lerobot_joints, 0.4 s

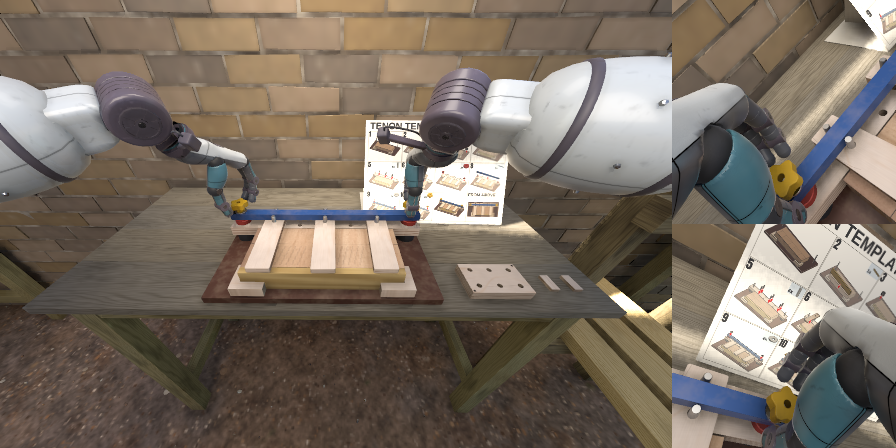R joints 137 43 -92 114 63 -85 78, 763 -97 128, 0 -2 -100, 99 -10 0, 53, tips 21 21 153, 30 94 155, 6 94 154. L joints 138 74 -92 119 79 -65 34, 699 324 127, -1 -1 -100, -97 26 1, 52, tips 22 -22 153, 30 -94 154, 6 -94 154. Torso joints 273. Camera 266 13 416, 79 12 -60, 15 -99 0
{"right_j1.pos": 137.2, "right_j2.pos": 42.5, "right_j3.pos": -91.7, "right_j4.pos": 113.6, "right_j5.pos": 63.2, "right_j6.pos": -84.7, "right_j7.pos": 77.8, "right_grip.pos": 44, "right_thumb_x.pos": 21.4, "right_thumb_y.pos": 21.1, "right_thumb_z.pos": 153.3, "right_index_x.pos": 29.6, "right_index_y.pos": 94.3, "right_index_z.pos": 154.7, "right_middle_x.pos": 5.9, "right_middle_y.pos": 94.5, "right_middle_z.pos": 154.2, "left_j1.pos": 138.1, "left_j2.pos": 74.3, "left_j3.pos": -91.6, "left_j4.pos": 119.1, "left_j5.pos": 78.7, "left_j6.pos": -65.1, "left_j7.pos": 33.6, "left_grip.pos": 44, "left_thumb_x.pos": 21.6, "left_thumb_y.pos": -21.7, "left_thumb_z.pos": 153.1, "left_index_x.pos": 29.9, "left_index_y.pos": -94.4, "left_index_z.pos": 154.3, "left_middle_x.pos": 6.3, "left_middle_y.pos": -94.4, "left_middle_z.pos": 154.1, "t1.pos": 273.2}

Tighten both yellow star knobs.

{"right_j1.pos": 133.6, "right_j2.pos": 49.0, "right_j3.pos": -88.3, "right_j4.pos": 110.5, "right_j5.pos": 77.9, "right_j6.pos": -63.0, "right_j7.pos": 32.7, "right_grip.pos": 45, "right_thumb_x.pos": 21.3, "right_thumb_y.pos": 21.2, "right_thumb_z.pos": 153.3, "right_index_x.pos": 29.6, "right_index_y.pos": 94.1, "right_index_z.pos": 154.7, "right_middle_x.pos": 5.9, "right_middle_y.pos": 94.3, "right_middle_z.pos": 154.2, "left_j1.pos": 137.8, "left_j2.pos": 67.7, "left_j3.pos": -91.4, "left_j4.pos": 123.4, "left_j5.pos": 62.4, "left_j6.pos": -88.1, "left_j7.pos": 78.6, "left_grip.pos": 44, "left_thumb_x.pos": 21.4, "left_thumb_y.pos": -21.8, "left_thumb_z.pos": 153.1, "left_index_x.pos": 30.0, "left_index_y.pos": -94.7, "left_index_z.pos": 154.2, "left_middle_x.pos": 6.2, "left_middle_y.pos": -94.9, "left_middle_z.pos": 154.2, "t1.pos": 275.0}
